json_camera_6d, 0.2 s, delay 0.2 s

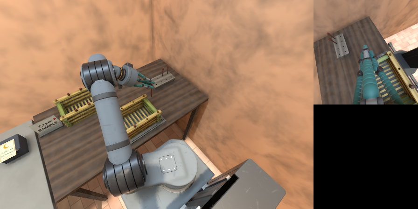R -34 -120 857, 69 14 71, 64 32 -69, 18. Base. Camera 858, 0 -59 -80
{"arm": {"position": [-0.034, -0.120, 0.857], "rotation": [0.326, -0.936, -0.132, 0.645, 0.322, -0.693], "gripper": 0.018}, "base": [0.000, 0.000, 0.000]}

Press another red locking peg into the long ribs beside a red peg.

{"arm": {"position": [-0.052, -0.038, 0.788], "rotation": [0.482, -0.856, -0.187, 0.455, 0.427, -0.782], "gripper": 0.000}, "base": [0.000, 0.000, 0.000]}
